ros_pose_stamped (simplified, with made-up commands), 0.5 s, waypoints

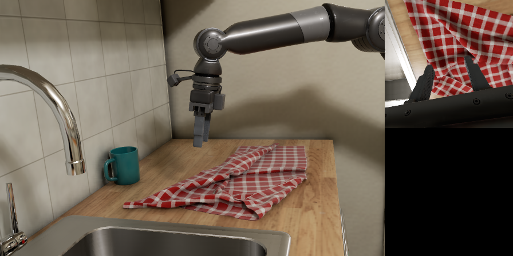R 740 305 146, 15 6 -99, 7 -100 -5, 55. Camera 463 1170 369, 32 -92 -21, -95 -31 -7
pose: {position: {x: 0.7399, y: 0.3048, z: 0.1461}, orientation: {x: -0.996, y: -0.031, z: -0.078, w: 0.026}}
gripper: {position: 0.0553}

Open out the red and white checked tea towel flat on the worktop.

pose: {position: {x: 0.7005, y: 0.2846, z: 0.1597}, orientation: {x: -1.000, y: -0.001, z: -0.001, w: 0.001}}
